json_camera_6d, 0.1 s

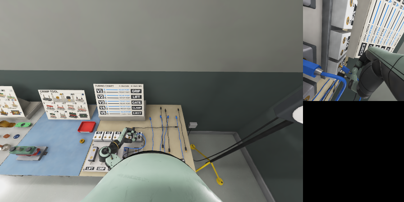R -114 267 820, 88 10 46, -25 -73 64, 0, tips 22 45 130, 25 62 131, 8 54 75, -13 52 67. Base. Head 0 49. Camera 903, 0 -66 -75
{"arm": {"position": [-0.114, 0.267, 0.820], "rotation": [-0.397, 0.675, 0.621, -0.246, -0.731, 0.637], "gripper": 0.000, "thumb": [0.022, 0.045, 0.130], "index": [0.025, 0.062, 0.131], "middle": [0.008, 0.054, 0.075], "ring": [-0.013, 0.052, 0.067]}, "base": [0.000, 0.000, 0.000], "head": [0.001, 0.851]}

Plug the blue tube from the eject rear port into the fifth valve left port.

{"arm": {"position": [-0.115, 0.269, 0.821], "rotation": [-0.398, 0.676, 0.620, -0.246, -0.730, 0.637], "gripper": 0.000, "thumb": [0.024, 0.058, 0.123], "index": [0.028, 0.049, 0.123], "middle": [0.008, 0.054, 0.075], "ring": [-0.013, 0.052, 0.067]}, "base": [0.000, 0.000, 0.000], "head": [0.002, 0.852]}
